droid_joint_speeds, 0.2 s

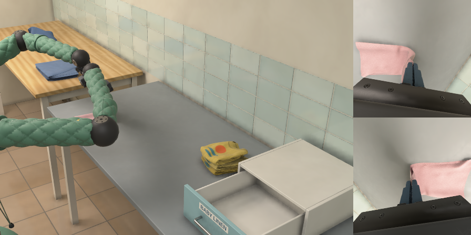R joints 94 44 -85 116 77 -87 -15, 749 -124 96, 34 5 -94, -94 7 -34, 3. L joints 103 31 -92 110 82 -81 -15, 758 -16 125, 35 -9 -93, 93 -7 35, 2. Torso joints 462. Base. Camera -135 -1909 1020, 53 72 -45, 81 -59 1

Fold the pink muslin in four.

[-0.01, 0.10, -0.08, 0.38, -0.41, 0.07, 0.29, 0.96, 0.01, 0.12, -0.08, 0.50, -0.45, 0.06, 0.41, 1.00, 0.011, 0.000, 0.000, 0.00]
